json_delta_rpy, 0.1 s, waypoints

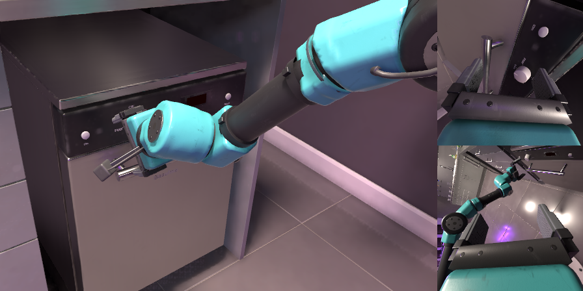R 519 -179 951, 71 56 -43, 20 -75 -63, 94. L 924 88 640, 69 -47 -56, 52 -22 82, 94. Camera 578 670 1056, 25 -82 -52, -94 -34 9

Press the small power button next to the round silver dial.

{"right": {"position": {"x": 0.1, "y": 0.3, "z": 0.0}}, "left": {"position": {"x": 4.5, "y": 12.8, "z": -3.3}, "rotation": {"roll": 9.3, "pitch": 1.1, "yaw": -1.2}}}
